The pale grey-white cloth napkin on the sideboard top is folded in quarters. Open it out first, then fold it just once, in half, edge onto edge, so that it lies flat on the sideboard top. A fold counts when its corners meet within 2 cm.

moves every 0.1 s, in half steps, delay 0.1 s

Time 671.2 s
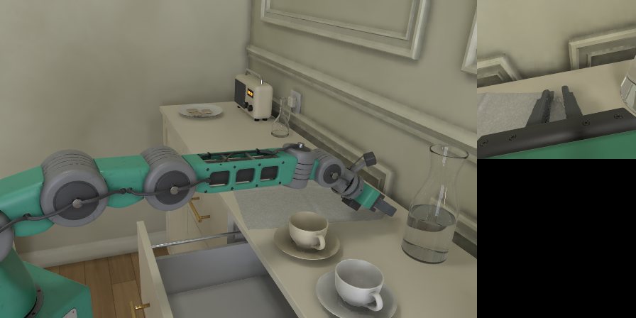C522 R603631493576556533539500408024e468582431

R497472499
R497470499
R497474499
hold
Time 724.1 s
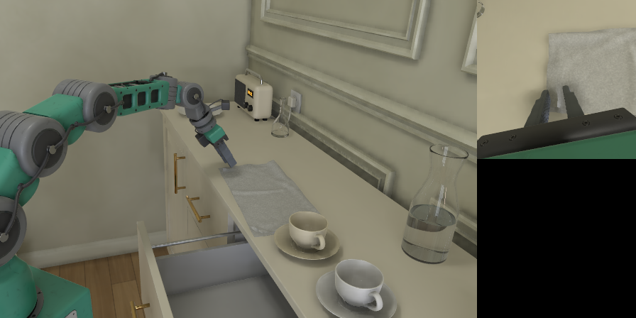C522 R500629557547585525548500412027e424558461

hold
hold
hold
R506488480492486501500
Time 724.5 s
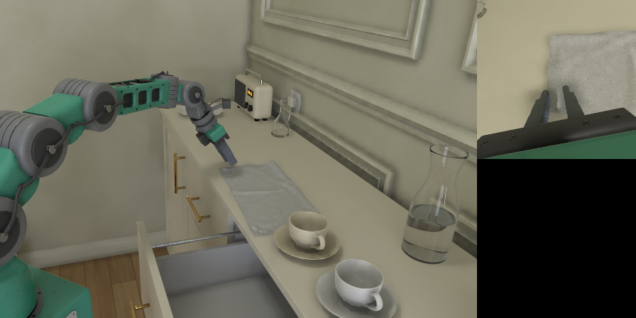C522 R500629557547585525548500412027e425557460

R514476459483474501500
R519474445478468501500
R519488444477466502500
R517496440477466503500
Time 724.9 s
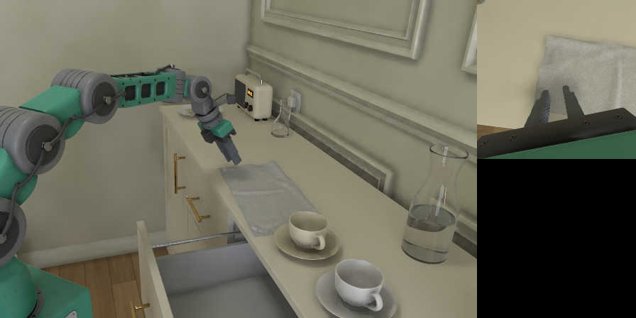C522 R503625549542588523563491423027e426552456

R520496436477466503500
R521498434479466503500
R520500432480466504500
R521498429480466504500
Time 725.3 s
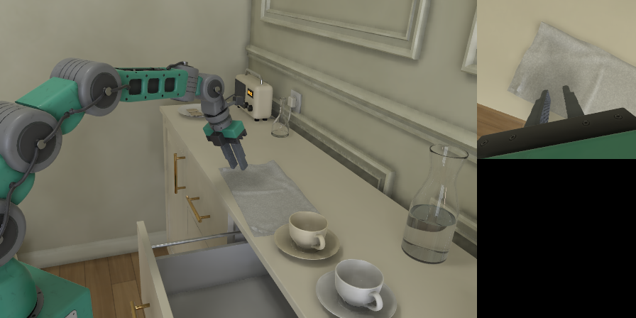C522 R507624536535592519580482442027e430546449

R521500429480466504500
R519500430483466505500
R517502431484466507500
R518500433485464507500
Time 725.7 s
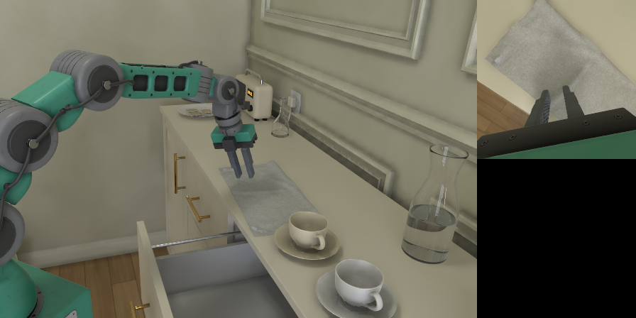C522 R510624521527595515592479466027e433541443

R517502435485464507500
R516502438486464508500
R516502438489464509500
R516502438489464509500
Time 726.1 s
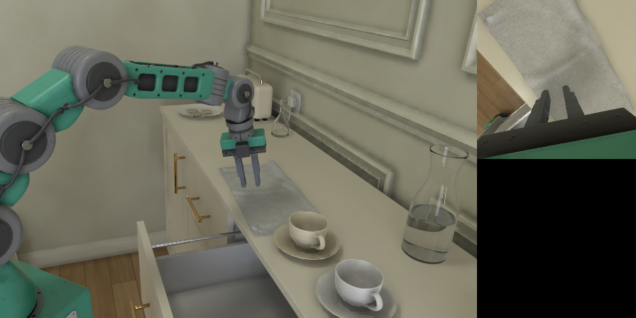C522 R514625508519597512598482493027e436538437

R516502438491464509500
R515504441491464510500
R514504439491464510500
R514504439493462510500
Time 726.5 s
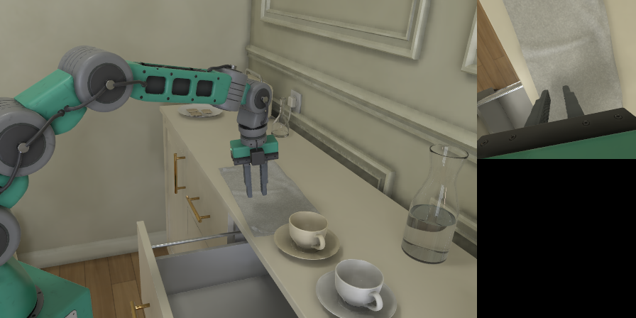C522 R517625495509599509597489520027e440537432

R513506442495462509500
R513510442495462509500
R513512442494462507540
R512518442494462507540
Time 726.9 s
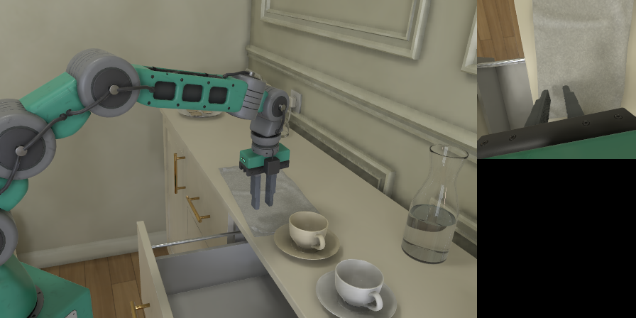C522 R520627483501600507589496546027e444538427

R511522447494464507540
R507516466497478503540
R503506488498492501540
R499500498499498498539
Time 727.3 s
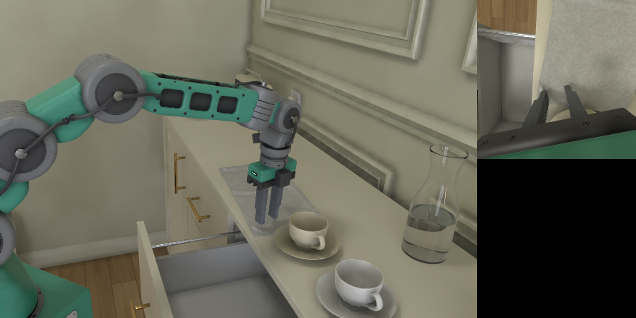C522 R521630474496600504578500563037e447539424

hold
R500500500
hold
hold
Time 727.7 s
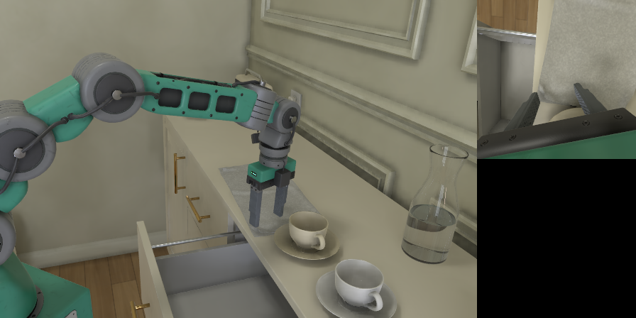C522 R521630474497600504577500563072e447539424

hold
R502512505
R505522511
R508524512
R506514508
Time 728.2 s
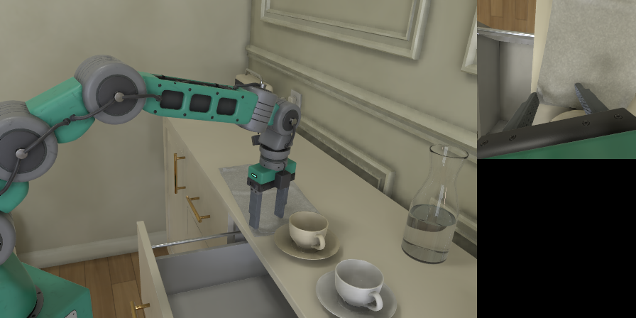C522 R522632475497600504577500563072e448540425

R504510505
R504508505
R503508503
R503506503
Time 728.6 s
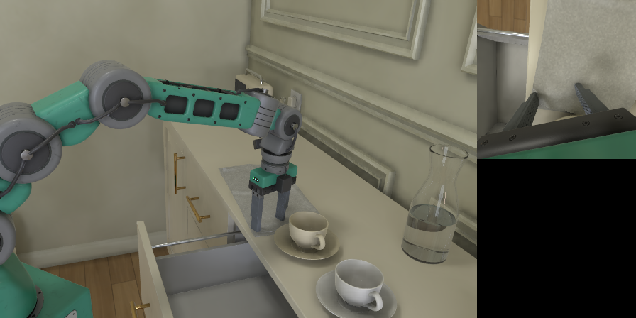C522 R523635477497600504577500563072e449543426

R503506501
hold
R504506505
R508506508
